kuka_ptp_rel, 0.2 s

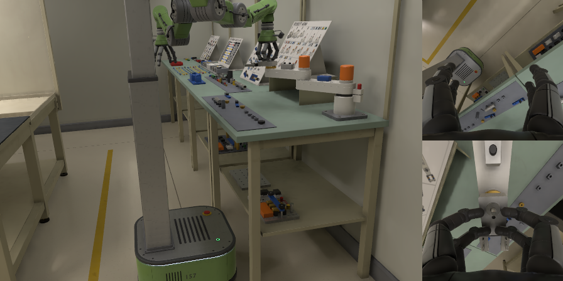R joints -43 30 38 35 133 129 -40, 491 183 999, 0 -1 -100, -81 -58 0, 25, tips 18 -20 130, 18 21 131, -18 11 130, -18 -11 130. L joints 100 -29 69 76 111 158 -122, 22 539 992, 0 0 -100, 68 73 0, 126, tips 18 74 147, 18 -74 147, -18 -74 147, -18 74 147. Torso joints 807. Base. Camera -147 -1569 1196, 18 94 -30, 98 -20 -4

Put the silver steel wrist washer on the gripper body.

R: GRIP(47.4)
R: SET_thumb({thumb_x 0.0, thumb_y -4.9, thumb_z 1.2})
R: SET_index({index_x 0.0, index_y 5.4, index_z -0.4})
R: SET_middle({middle_x 0.0, middle_y 4.3, middle_z -0.1})
R: SET_ring({ring_x 0.0, ring_y -4.3, ring_z -0.1})
